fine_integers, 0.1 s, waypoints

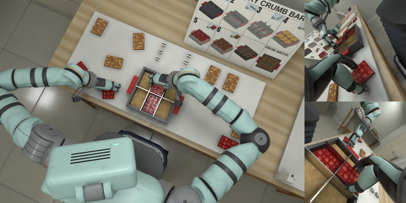R 429 2 71, 1 0 -100, 0 100 0, 45, tips 13 11 104, 18 69 105, 3 69 105. L 331 194 27, 0 1 -100, -42 91 0, 57, tips 13 -4 104, 18 -74 105, 3 -74 105. Base. Camera 181 -77 1112, 16 7 -98, 41 -91 0
42863,180,7095,-45,31313,23,4513,1298,1086,10438,1796,6854,10528,320,6862,10512,33114,19435,2669,-6804,30631,70,5698,1284,-448,10436,1780,-7396,10527,306,-7416,10489,0,0,0

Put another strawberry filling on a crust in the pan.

42892,181,7046,-138,31429,43,3111,1212,2486,10239,1787,5907,10434,321,6238,10422,33157,19445,2680,-6808,30626,74,5766,1288,-355,10432,1775,-7442,10523,309,-7435,10491,36,91,9
